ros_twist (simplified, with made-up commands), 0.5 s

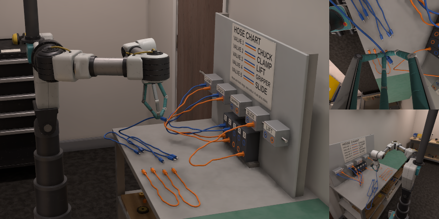R 459 -102 208, 11 -25 -96, 78 -58 24, 2, tips 0 -5 199, 11 5 197, -5 3 198. Base. Camera -143 -2156 1025, 27 90 -34, 96 -29 1

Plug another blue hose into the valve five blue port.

twist: {linear: {x: 0.029, y: -0.045, z: 0.116}, angular: {x: 0.01, y: -0.01, z: 0.81}}
gripper: {position: 0.000}
thumb: {thumb_x: 0.000, thumb_y: 0.000, thumb_z: 0.000}
index: {index_x: 0.000, index_y: 0.000, index_z: 0.000}
middle: {middle_x: 0.000, middle_y: 0.000, middle_z: 0.000}
cmd_vel: {linear: {x: 0.000, y: 0.000}, angular: {z: 0.000}}
